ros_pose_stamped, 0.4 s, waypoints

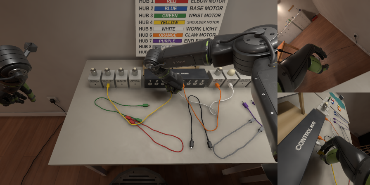R 510 -161 44, 3 -1 -100, -10 -99 0, 5, tips 15 37 124, 25 57 126, 6 57 125, -10 43 56, -22 42 51. L 384 428 144, 3 0 -100, -1 -100 0, 22, tips 15 -28 125, 24 -65 126, 7 -66 126, -10 -41 66, -21 -40 59. Base. Head 0 52. Camera 98 2 552, 62 0 -79, 0 -100 0
right_pose: {position: {x: 0.5103, y: -0.1610, z: 0.0440}, orientation: {x: 0.998, y: -0.052, z: 0.018, w: 0.002}}
right_gripper: {position: 0.0055}
right_thumb: {thumb_x: 0.0148, thumb_y: 0.0365, thumb_z: 0.1240}
right_index: {index_x: 0.0247, index_y: 0.0575, index_z: 0.1261}
right_middle: {middle_x: 0.0056, middle_y: 0.0566, middle_z: 0.1250}
right_ring: {ring_x: -0.0099, ring_y: 0.0425, ring_z: 0.0560}
right_little: {little_x: -0.0221, little_y: 0.0422, little_z: 0.0509}
left_pose: {position: {x: 0.3841, y: 0.4275, z: 0.1440}, orientation: {x: 1.000, y: -0.007, z: 0.016, w: 0.001}}
left_gripper: {position: 0.0225}
left_thumb: {thumb_x: 0.0152, thumb_y: -0.0282, thumb_z: 0.1246}
left_index: {index_x: 0.0237, index_y: -0.0652, index_z: 0.1256}
left_middle: {middle_x: 0.0068, middle_y: -0.0661, middle_z: 0.1256}
left_ring: {ring_x: -0.0100, ring_y: -0.0408, ring_z: 0.0659}
left_little: {little_x: -0.0212, little_y: -0.0396, little_z: 0.0590}
base: {forward: 0.0000, left: 0.0000, turn_left: 0.000}
head: {pan: 0.000, tilt: 0.906}

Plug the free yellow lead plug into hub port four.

right_pose: {position: {x: 0.5220, y: -0.1612, z: 0.0443}, orientation: {x: 0.998, y: -0.052, z: 0.018, w: -0.001}}
right_gripper: {position: 0.0000}
right_thumb: {thumb_x: 0.0187, thumb_y: 0.0644, thumb_z: 0.1119}
right_index: {index_x: 0.0209, index_y: 0.0415, index_z: 0.1197}
right_middle: {middle_x: 0.0053, middle_y: 0.0441, middle_z: 0.1190}
right_ring: {ring_x: -0.0100, ring_y: 0.0427, ring_z: 0.0558}
right_little: {little_x: -0.0214, little_y: 0.0414, little_z: 0.0516}
left_pose: {position: {x: 0.3842, y: 0.4277, z: 0.1438}, orientation: {x: 1.000, y: -0.007, z: 0.016, w: 0.001}}
left_gripper: {position: 0.0229}
left_thumb: {thumb_x: 0.0151, thumb_y: -0.0283, thumb_z: 0.1246}
left_index: {index_x: 0.0234, index_y: -0.0660, index_z: 0.1256}
left_middle: {middle_x: 0.0068, middle_y: -0.0660, middle_z: 0.1256}
left_ring: {ring_x: -0.0100, ring_y: -0.0406, ring_z: 0.0650}
left_little: {little_x: -0.0209, little_y: -0.0396, little_z: 0.0591}
